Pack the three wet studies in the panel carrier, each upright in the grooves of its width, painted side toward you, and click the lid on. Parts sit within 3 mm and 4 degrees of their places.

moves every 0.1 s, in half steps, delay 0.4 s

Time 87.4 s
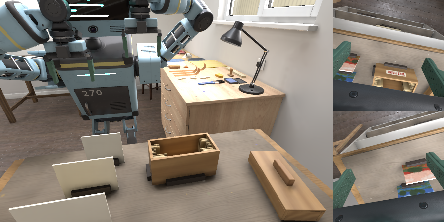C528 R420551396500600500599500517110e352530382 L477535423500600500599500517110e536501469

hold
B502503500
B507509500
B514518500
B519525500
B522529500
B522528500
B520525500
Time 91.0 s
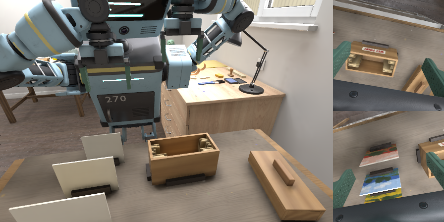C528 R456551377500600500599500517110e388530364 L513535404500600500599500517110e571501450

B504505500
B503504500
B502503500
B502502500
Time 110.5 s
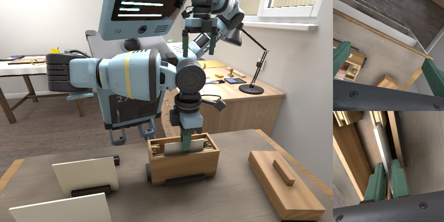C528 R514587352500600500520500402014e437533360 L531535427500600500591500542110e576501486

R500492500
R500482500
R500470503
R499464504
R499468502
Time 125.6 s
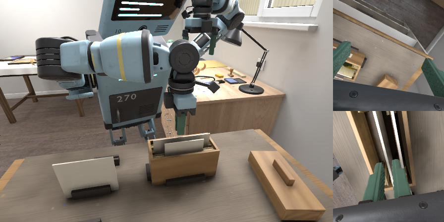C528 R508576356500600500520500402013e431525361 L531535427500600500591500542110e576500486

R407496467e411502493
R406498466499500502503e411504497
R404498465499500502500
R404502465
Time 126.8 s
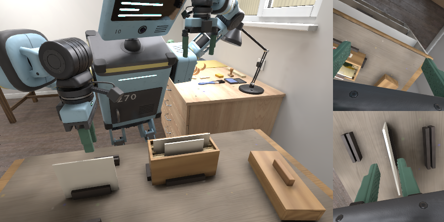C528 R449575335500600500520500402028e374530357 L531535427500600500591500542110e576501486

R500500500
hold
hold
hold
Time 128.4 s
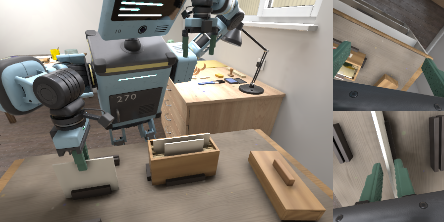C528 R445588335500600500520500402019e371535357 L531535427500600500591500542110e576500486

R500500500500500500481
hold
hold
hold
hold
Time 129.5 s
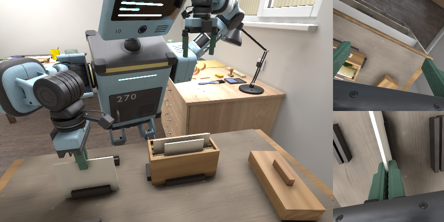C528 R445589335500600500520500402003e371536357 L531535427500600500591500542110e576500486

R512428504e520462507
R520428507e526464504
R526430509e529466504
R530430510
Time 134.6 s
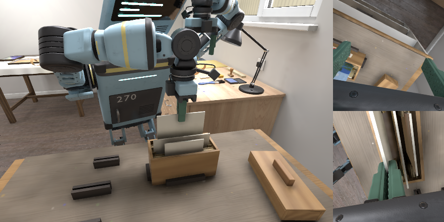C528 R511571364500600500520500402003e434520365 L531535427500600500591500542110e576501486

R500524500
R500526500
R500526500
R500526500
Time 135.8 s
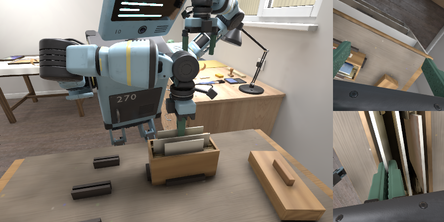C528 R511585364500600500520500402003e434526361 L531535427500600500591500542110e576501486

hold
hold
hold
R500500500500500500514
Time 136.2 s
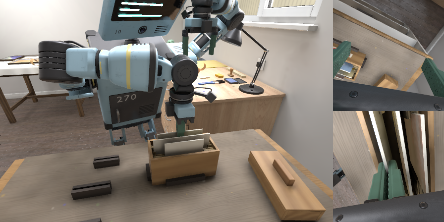C528 R511587364500600500520500402003e434527361 L531535427500600500591500542110e576501486

R500500500500500500510
hold
hold
hold
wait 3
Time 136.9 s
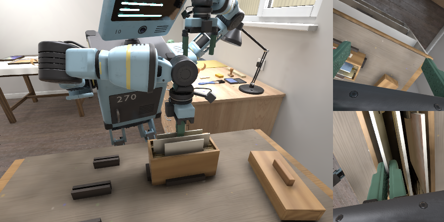C528 R510587364500600500520500402012e433527361 L531535427500600500591500542110e576501486

hold
R500494500
R500486500
R500476500
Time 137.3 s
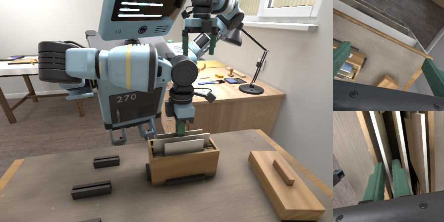C528 R510587364500600500520500402013e433527361 L531535427500600500591500542110e576501486

R501468498
R502458501
R499452504
R499452504
R500454500e501476513
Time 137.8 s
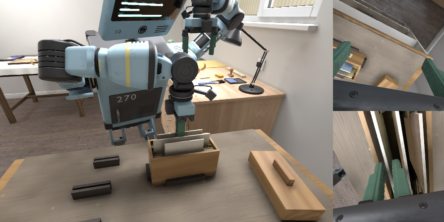C528 R510584364500600500520500402013e433526361 L531535427500600500591500542110e576501486

R500460497e502476514
R500464497e502482511
R500478500
R502486501
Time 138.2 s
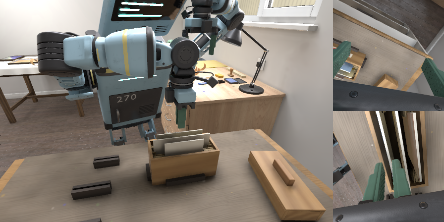C528 R510575364500600500520500402013e433522363 L531535427500600500591500542110e576501486

hold
hold
hold
B500500497
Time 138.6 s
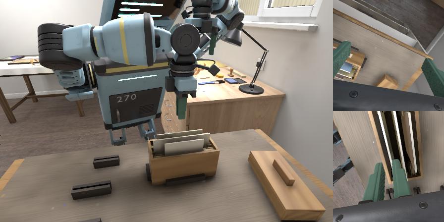C528 R510567364500600500520500402013e434518366 L531535427500600500591500542110e576501486

B500500488
B500501475
B500501461
B500501450
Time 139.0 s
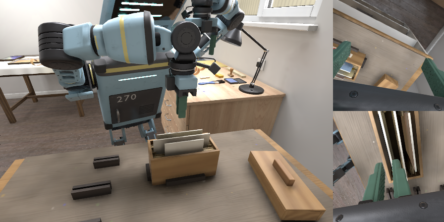C528 R510567364500600500519500402013e433518366 L531535427500600500591500542110e576501486

B500501440
B500502433
B500502427
B500502424
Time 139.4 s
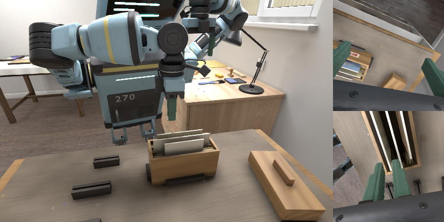C528 R501567360500600500511500401013e427518367 L528535421500600500594500534110e577501478

B500502424
B500502426
B500502431
B500501438
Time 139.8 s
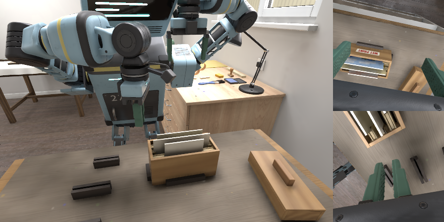C528 R475567351500600500488500401013e402518377 L514535405500600500599500511110e575501447

B500501447
B500501457
B500501469
B500500483
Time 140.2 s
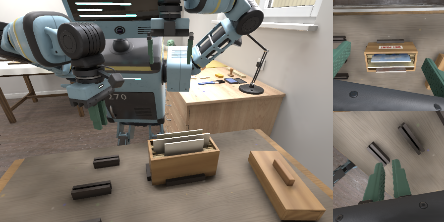C528 R452567350500600500469500405013e388518387 L501535395500600500600500492110e570501427

hold
hold
hold
hold
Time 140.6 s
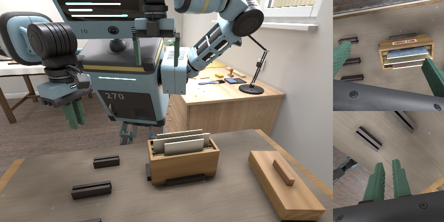C528 R438567350500600500458500409013e377518397 L492535389500600500598500481110e563501411

hold
L509506494
L523512489500498500494
L538518481
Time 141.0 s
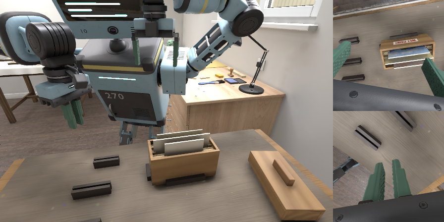C528 R438567351500600500458500409013e377518397 L492535389500600500598500481110e563501411

L552522473500498500493
L566526467500496500500
L575530461500496500494
L579536456500496500500
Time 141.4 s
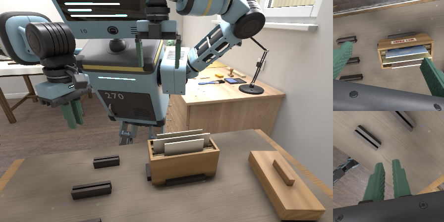C528 R438567351500600500458500409013e377518397 L495537388500600500598500481104e565502411

L577538455498496499494
L576538456498496499500
L575538458501496498494
L578540458501496498500
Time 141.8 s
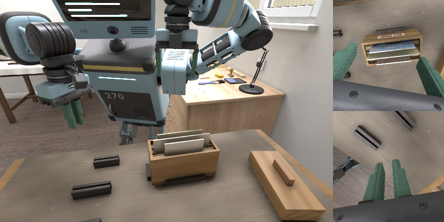C528 R438567351500600500458500409013e377518397 L510542380499600500599501484092e574512412

L579540456498496499494
L579538459498496499500
L578538458498496499495
L578536458498494499500
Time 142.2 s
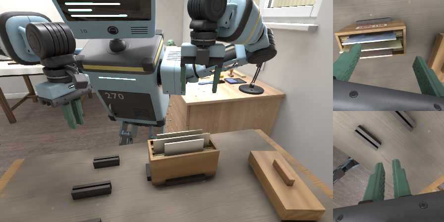C528 R438567351500600500458500409013e377518397 L526551371499600500599501487080e582524413

L579536456500494500494
L582536455
L583538457500496497494
L582536458
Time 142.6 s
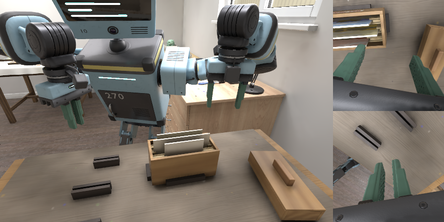C528 R438567351500600500458500409013e377518397 L545560361499600500600501491069e588538416

L579536459498496499494
L579538459498494499500
L577542459498494499494
L570552462498496499500e500516490
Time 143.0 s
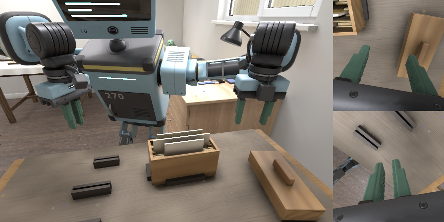C528 R438567351500600500458500409013e377518397 L561568353500600500600500493057e590542417

L560562465498496499496e499516492
L540562475
L522552486498498499500
L509536494
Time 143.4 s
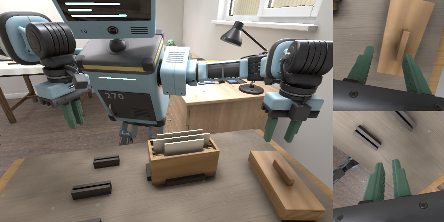C528 R438567351500600500458500409013e377518397 L577576344500600500600500497045e590545416

L504524498
hold
hold
hold
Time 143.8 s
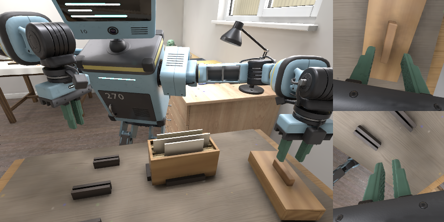C528 R438567351500600500458500409013e377518397 L585590340500600500600500499041e590548415

L498504499
L498508499500500500497
L498514499
L498520499
L498526499
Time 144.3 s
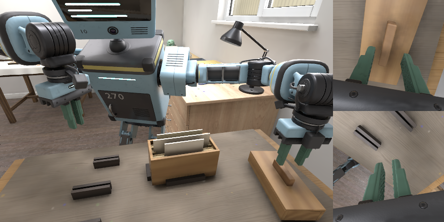C528 R438567351500600500458500409013e377518397 L585591340500600500600500499041e590549416

L498530499498500499496
L500530497
L501530498499500502500
L498524499
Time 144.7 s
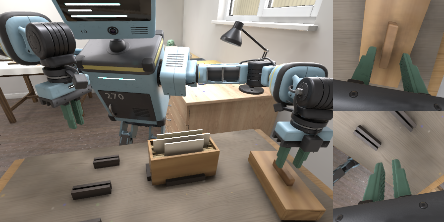C528 R438567351500600500458500409013e377518397 L585594340500600500600500499038e590549416

L497520500
L496514499
L498510499
hold
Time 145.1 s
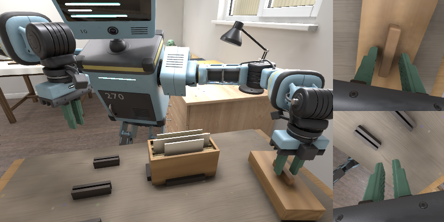C528 R438567351500600500458500409013e377518397 L585601340500600499600500499034e591551416

hold
hold
L500504500500500500466
hold
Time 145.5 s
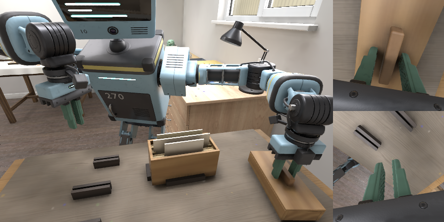C528 R438567351500600500458500409013e377518397 L584603340500600499600500499034e591551416

hold
hold
hold
hold
hold
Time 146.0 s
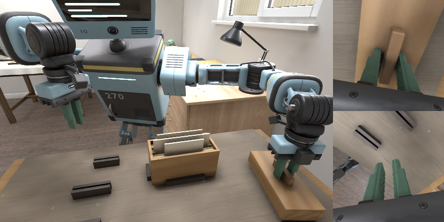C528 R438567351500600500458500409013e377518397 L584603339500600499600500499016e591551416

hold
L500498500
L500490500
L500474500
L498460499500498500500
L496448499500488500500
L492440501500478500500
L489436505500472500500
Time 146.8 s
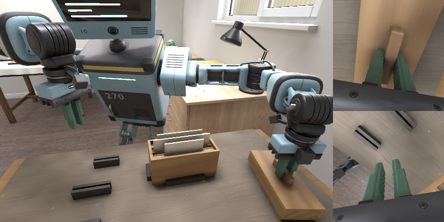C528 R438567350500600500458500409013e377518397 L584602340500600499600500499016e591551416

L488438506500468500500
L488440506500468500500
L486444505500468500500
L485444504500466500500
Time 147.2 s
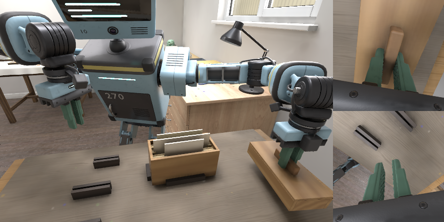C528 R438567350500600500458500409013e377518397 L583591340500600499600500510016e590549415

L483442503500466500500e493480490
L480442503500468500500
L478446506500468500500
L470450510500468500500
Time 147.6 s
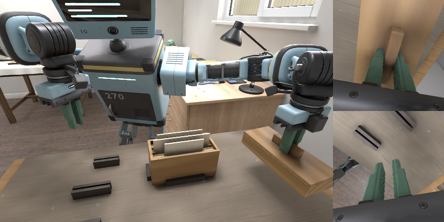C528 R438567351500600500458500409013e377518397 L580577341500600499593500537016e589543415

L459458512500468500500
L452474512500466500500
L447488511500466500500
L446494513502468501500
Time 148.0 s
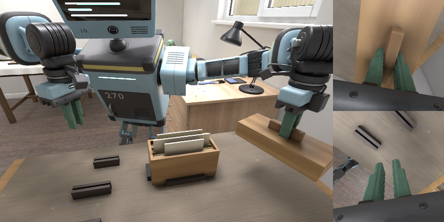C528 R438567350500600500458500409013e377518397 L576567342501600499583500556016e588540413

L445496514502468501500
L442496515500466500500
L442498515500466500500
L441500517500468500500
